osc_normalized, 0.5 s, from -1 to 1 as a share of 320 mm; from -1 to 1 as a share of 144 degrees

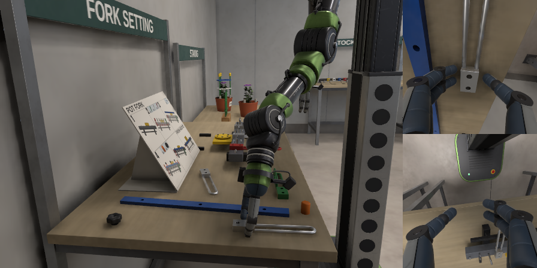R 119 -199 132, 10 10 -99, 0 100 10, 45, tips 0 -32 146, 12 30 147, -12 31 146. L 372 703 19, 16 -4 -99, -1 100 -5, 44, tips 0 31 145, 12 -30 147, -12 -31 146. Base. Camera 368 1350 396, 16 -96 -24, -99 -16 -4

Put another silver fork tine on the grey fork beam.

[0.000, 0.000, 0.000, 0.000, 0.000, 0.000, 0.27, 0.000, 0.000, 0.000, 0.000, 0.000, 0.000, 0.000, 0.000, 0.000, 0.000, 0.000, 0.000, 0.000, 0.000, 0.000, 0.78, 0.000, -0.073, -0.023, 0.000, 0.055, -0.013, 0.000, 0.055, -0.014, 0.000, 0.000, 0.000]
